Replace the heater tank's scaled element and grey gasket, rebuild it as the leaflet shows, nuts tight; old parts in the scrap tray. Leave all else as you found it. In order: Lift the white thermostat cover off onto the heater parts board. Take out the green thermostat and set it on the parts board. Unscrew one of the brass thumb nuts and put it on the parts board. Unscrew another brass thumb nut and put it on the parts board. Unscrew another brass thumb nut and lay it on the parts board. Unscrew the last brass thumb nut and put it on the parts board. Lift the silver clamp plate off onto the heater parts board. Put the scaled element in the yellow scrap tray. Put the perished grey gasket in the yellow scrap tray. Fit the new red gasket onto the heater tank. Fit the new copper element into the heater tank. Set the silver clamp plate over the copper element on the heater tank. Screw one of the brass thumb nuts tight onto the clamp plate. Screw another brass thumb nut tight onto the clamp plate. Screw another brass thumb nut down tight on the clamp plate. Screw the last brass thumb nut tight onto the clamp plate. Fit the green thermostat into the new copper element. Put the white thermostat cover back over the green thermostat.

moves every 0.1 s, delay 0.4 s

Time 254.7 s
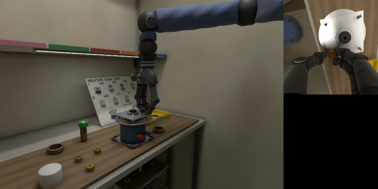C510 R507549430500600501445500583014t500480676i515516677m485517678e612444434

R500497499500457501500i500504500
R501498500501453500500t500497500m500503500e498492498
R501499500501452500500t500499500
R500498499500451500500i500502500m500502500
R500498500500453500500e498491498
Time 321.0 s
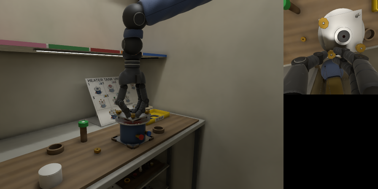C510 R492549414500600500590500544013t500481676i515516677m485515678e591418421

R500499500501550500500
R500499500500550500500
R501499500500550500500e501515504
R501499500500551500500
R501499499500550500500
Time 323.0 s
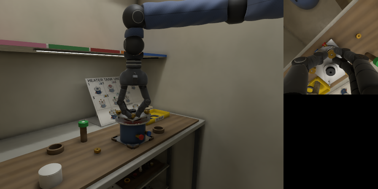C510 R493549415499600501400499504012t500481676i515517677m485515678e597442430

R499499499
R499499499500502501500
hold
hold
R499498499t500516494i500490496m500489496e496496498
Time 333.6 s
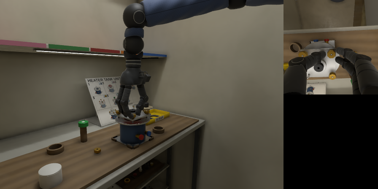C510 R492548415499600500432500427027t500475677i515524678m485525678e595429426

R500498499500451500500e493487493
R499499498500451500500
R500498498501450500500
R500498498501451500500e493487492
R499498498500451501500
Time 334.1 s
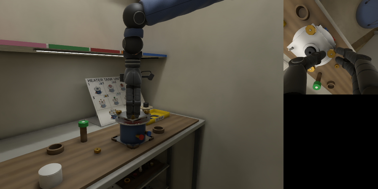C510 R492548415500600500518500402027t500475677i515524678m485525678e593421423

R500498498500450500500e492485490
R501499498500449500500
R500498497500449500500
R501499497500449500500e490484487
R501498498501449501500
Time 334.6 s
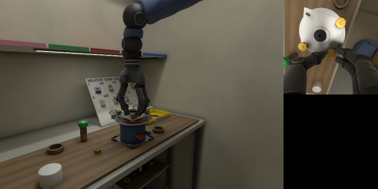C510 R491548414500600500590500457027t500475677i515524678m485525678e589412419

R501498498501448500500
R501498498500447500500
R501498498500450500500e488485485
R501498499500452500500
R501499498500454500500e493495493
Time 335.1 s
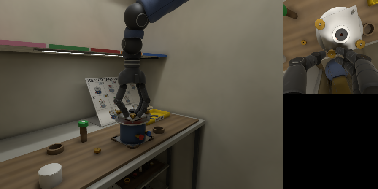C510 R492548414500600501587500550027t500475677i515524678m485525678e585402412

R501501498500460500500e502510507
R501502499500469500500e506518514
R500501500500485500500
R500499499500496500500
R500498497
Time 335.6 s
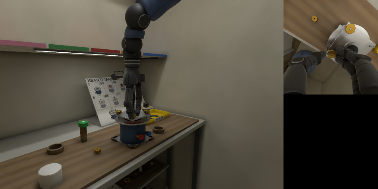C510 R492548413500600501513499599027t500475677i515524678m485525678e580394404

hold
hold
Rt500503500i500497500m500496500
Rt500505500i500495500m500494500
Rt500505500i500495500
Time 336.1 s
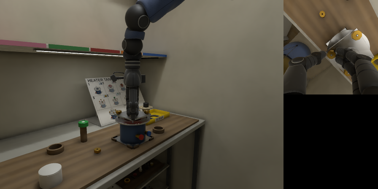C510 R492549414500600500493500600027t500475677i515524678m485525678e582397407

Rt500505500i500494500m500494500
Rt500501500i500494500m500494500
Rt500499500i500498500m500497500
Rt500504498i500497498m500497498
Rt500509496i500495497m500495497
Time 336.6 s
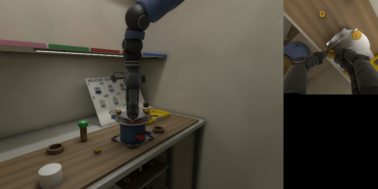C510 R492549414500600500493500600018t500479677i515520678m485520679e582397407

R500499498500501500500t500513495i500492496m500492496
R499498498500517500500i500493497e511528521
R499498498500538500500e518545533
R500498500500549500500t500509497i500492498m500491497
R499498499500552500500
R499498499500551500500i500493498
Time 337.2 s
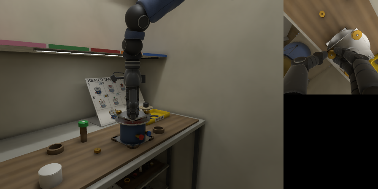C510 R492549414500600501497499600014t500481676i515517678m485517678e582398407

R499498499500551500500
R500498499500551500500
R500498499500549500500e502517507
R500498499500548500500
R500498499500546500500
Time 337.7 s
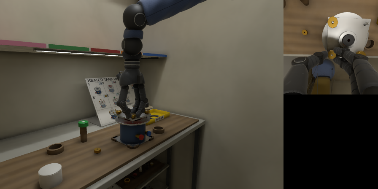C510 R491549414500600500577500564014t500481676i515517678m485517678e589414419

R500498499500544500500
R500498498500543500500e499509502
R500498498500546500500e499506501
R500498498500547500500
R501498498500549500500
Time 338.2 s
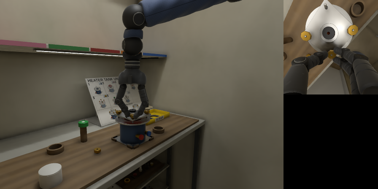C510 R491549415499600500598501479014t500481676i515517678m485517678e593423424

R501498498499550500500e502516505
R500498498499550500500
R500498498500550500500
R500498497500549500500e500514503
R500498497500548500500
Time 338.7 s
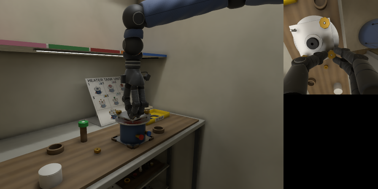C510 R492549415499600500546501411014t500481676i515517678m485517678e594429426

R500498497500549500500
R500498497500549500500e501515503
R500498497499548500500
R500498497499548500500e501510502
R500498497500547500500
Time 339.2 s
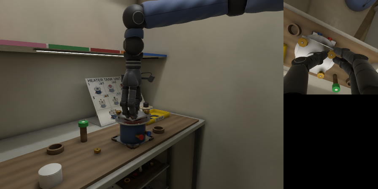C510 R492549415499600501455500410014t500480677i515517678m485516678e596435428

R499498497500546500500
R499498497500545500500
R499498497500544500500e499503500
R499498497500544500500e497493498
R499498497500546500500e498498499
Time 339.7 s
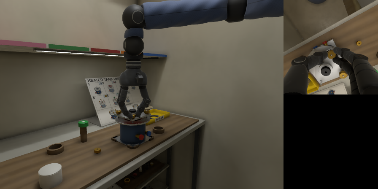C510 R493549415499600501402500479014t500480677i515516678m485516678e597441429

R499498497500542500500
R499498498500525500500
hold
hold
Rm500494498
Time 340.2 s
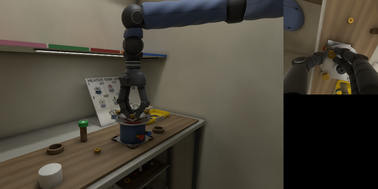C510 R492549414500600501420499560014t500480676i515516678m485517678e596442429

Rt500505498i500497499m500497499e499495499
R500497499500498501500t500499500i500501500m500501500e499488498
R500496499500490501500t500498500i500502500m500502500e498479496
R500495499500479500500t500497500i500503500m500503500e495472493
R501496499500466500500t500497500i500504500m500504500e497476494
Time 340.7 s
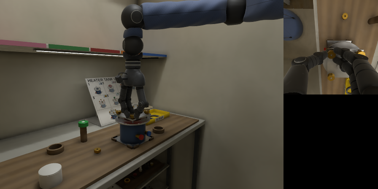C510 R492549414500600501430499571014t500481676i515516678m485517678e596444429

R501497499500457500500t500496500i500505500m500505500e498485496
R501498500500452500500m500505500
R500499500500451500500t500499500i500503500m500503500e497489496
R499499500501452500500
R499498499501456500500
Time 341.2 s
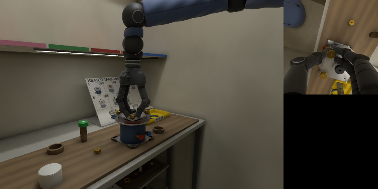C510 R492548414500600501408499539022t500476677i515520678m485521678e595432427

R500498499500457500500
R500498499500456500500
R500499500500453500500
R499498499500451500500
R499498498501452500500
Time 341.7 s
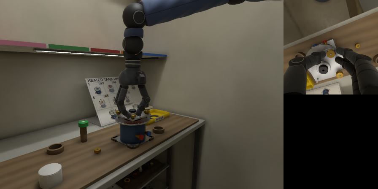C510 R492548415499600501411500454027t500474677i515524678m485524678e594425425

R499498498501451500500e494487493
R500498499500451500500
R499498498500450500500e493484491
R499499497500451500500
R499498498500450500500
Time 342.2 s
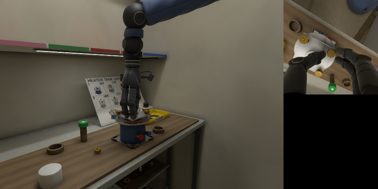C510 R492548415499600501481500402027t500474677i515524678m485524678e592420422

R500499498500449500500e492486490
R500498498500449501500
R501499497500452501500e495493494
R501500498501458500500e500509504
R500501498501470500500e502519510
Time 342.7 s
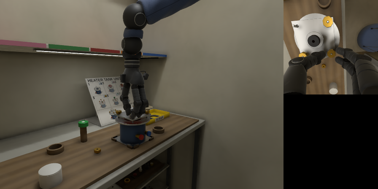C510 R491548415500600500569500427027t500474677i515524678m485524678e589411417

R500501499500486500500
hold
hold
hold
hold
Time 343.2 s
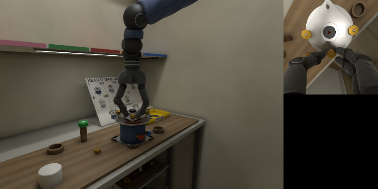C510 R491549414500600500600500492027t500474677i515524678m485524678e588409416

Rt500504500i500497500m500496500
Rt500506500i500495500m500495500
Rm500495500
Rt500506500i500495500m500495500
Rt500501500i500500499m500495500
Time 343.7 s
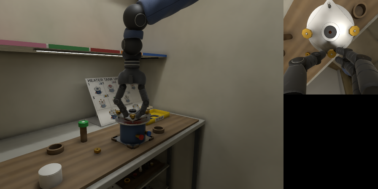C510 R491549414500600500600500493027t500475677i515524678m485524678e588410417

Rm500495500
Rt500502499i500499500m500499500
Rt500512496i500491498m500494497
Rt500520492i500485496m500488495
Rt500521491i500484494m500486494
R500498499500502500500
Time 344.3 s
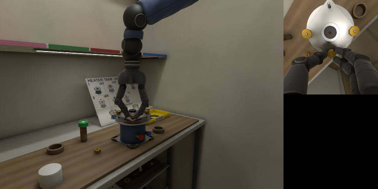C510 R491549414500600500600500493017t500479677i515521678m485517679e588410417

R500498499500516500500e506523512
R500498499500533500500
R501498500500541500500t500520491i500484494m500485494
R500498499500543500500t500523489i500482493m500484493
R500498499500543500500t500526487i500481492m500481492
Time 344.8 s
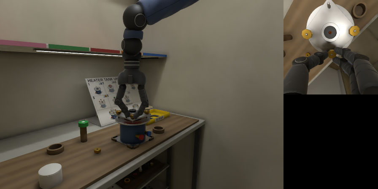C510 R491549414500600500599500488013t500482677i515519678m485516678e588410417

R501498499500543500500t500527487i500480492
R501498499500543500500e502514505
R501498498500542500500e499505501
R501498498500542500500
R501498498500542500500e500511503
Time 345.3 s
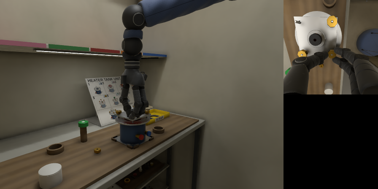C510 R491549415499600500563500422012t500482676i515518678m485516677e592422423

R501498498500542500500
R500498497500542500500
R500498497500542500500e501514504
R500498497500542500500e499506501
R500498497500543500500e497501499
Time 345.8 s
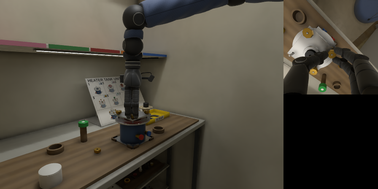C510 R492549415499600501489500401012t500482676i515518678m485515677e594426425

R500498497500542500500e496495497
R499498497500542500500e498499499
R499498497500542500500
R499498497500542501500e498503500
R499498497500542501500e497497498
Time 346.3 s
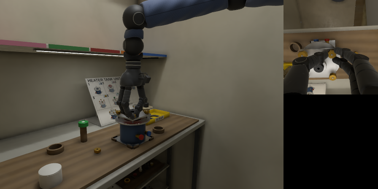C510 R492549415500600501420500440012t500482676i515518677m485515677e595430426

R498498497500542500500
R498498497499542500500e500509502
R498498497500542501500e499497499
R498498497500541501500e497496498
R498498498500526500500
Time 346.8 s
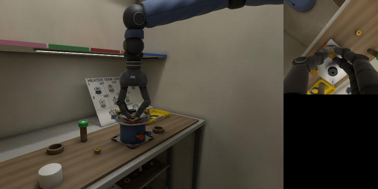C510 R493549415500600501401500515012t500482676i515518677m485515677e594429426

R498498499500510500500
hold
hold
R500499499500500500500
hold
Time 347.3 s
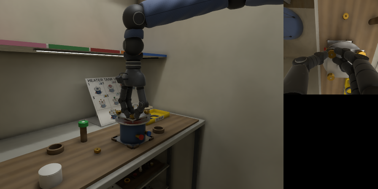C510 R493549414500600501429500570012t500482676i515518677m485515677e594429426

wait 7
R500498499t500514494i500490496m500490496
R499498499t500499500i500499500m500499500
R498498499500499500500t500498500i500501500m500501500
Rt500498500i500503500m500503500
Rt500498500i500504500m500504500
Rt500493499i500509500m500509500
Rt500493499i500507500m500509500
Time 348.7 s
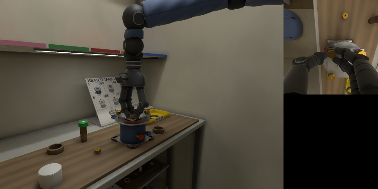C510 R493549414500600501430500571014t500481677i515518678m485516678e594429426

Ri500504500
Rt500498500m500503500
hold
Rm500502501
Rt500501500
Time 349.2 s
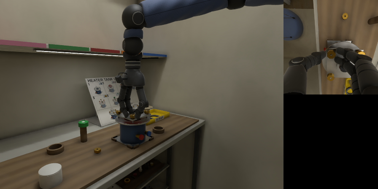C510 R492549414500600500429500571029t500473676i515525678m485523678e594429426

R500494498
R500486498500499500500
R495479497500489500500
R486476493500473500500e488483490
R477481489501462500500m500500499e476481484
R470489486501458500500m500500499e468486481
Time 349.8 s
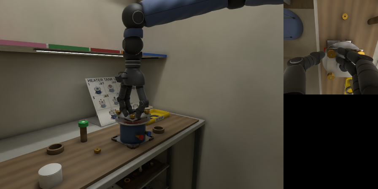C510 R492548414500600500429500570032t500472676i515527678m485527678e594429426

R466496485500458500500e466491480
R466498486500457500500e466493479
R467501486500457501500e465495478
R469504486500458501500e467496478
R471511487501457501500e467500478
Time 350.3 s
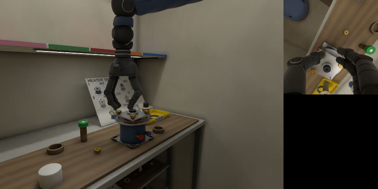C510 R481539410500600501402500519032t500472676i515527678m485527678e586420420

R475519489501458501500e469505480
R481527491500458501500e473510484
R487531494500458501500e478511487
R492534496501457501500e480512488
R495535496501457501500e481513489
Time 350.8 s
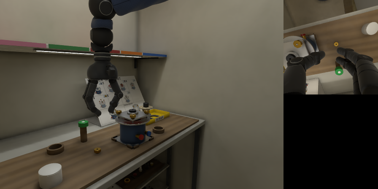C510 R464543404500600500419500442032t500472676i515527678m485527677e568416407

R497534497500459501500e486518495
R498531498500462501500e492530504
R500525499501472501500e498533509
R502518499501486501500e499527508
R501508499500496501500e499515504
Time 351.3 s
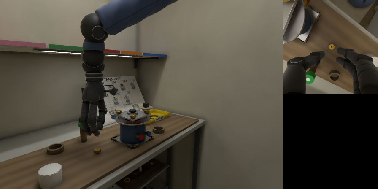C510 R458562401500600500486500401032t500472676i515526678m485527677e556420399

R500501498500499500500e498510501
R500499497e497507499
hold
R500499499
R501502499
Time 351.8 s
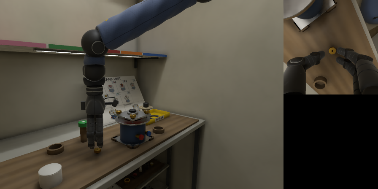C510 R458572401499600500520500402032t500472676i515526678m485527677e554431402

R502508498e501520506
R503511497e501524507
R502511498e499517503
R500508498e498510500
R500505498e497509499
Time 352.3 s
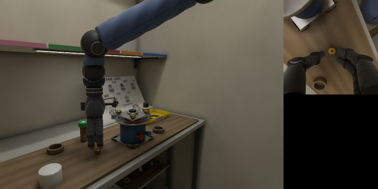C510 R458573401500600500520500402032t500472676i515526678m485527677e554432402

R500503499
hold
hold
hold
Rt500504500i500496500m500497500
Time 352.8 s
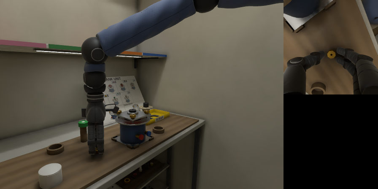C510 R458579401500600500520500402032t500472676i515526678m485527677e555439404

hold
Rt500504500i500496500
Rt500504500i500496500m500497500
Rt500504500i500496500m500497500
Rt500504500i500496500m500497500
Rt500504500i500496500m500497500
Rt500499500i500501500m500497501
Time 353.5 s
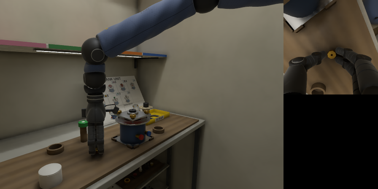C510 R458579401500600500520500402025t500476676i515523678m485524677e555439404

Rm500497501
Rt500503499i500497499m500499500
Rt500511497i500491498m500495498
Rt500512496i500490497m500494497
Rt500509497i500493498
Rt500509496i500492497m500493497
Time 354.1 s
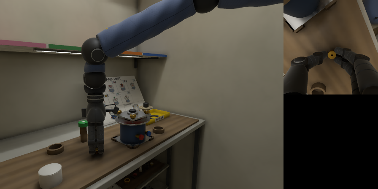C510 R458579401500600500520500402019t500479676i515520678m485520678e555439404

R500496498t500511496i500490497m500491497
R500493498
R501484499501493500500t500512496e503498502
R501472499501481500500e506491503
R502461501500470500500t500513495i500489496m500491497
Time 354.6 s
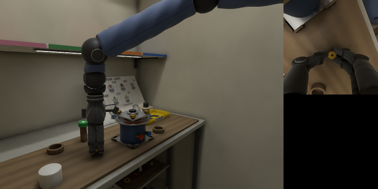C510 R458579401500600500520500402014t500482676i515518678m485519677e555439404

R502453501500461500500t500514494i500488495m500489496
R504450503500457500500t500516493i500486495m500487496
R505450506500456499500t500517492i500485494m500487495e505455487
R510454512500456499500e506457487
R514458519500455499500e511460490
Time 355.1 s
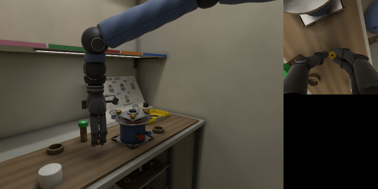C510 R459568401499600501544501410014t500483676i515518678m485519677e558433405

R520469527500456500500e515467495
R525483534500456500500
R528493538500456500500
R528497539500456500500
R528498537500457500500e513494506
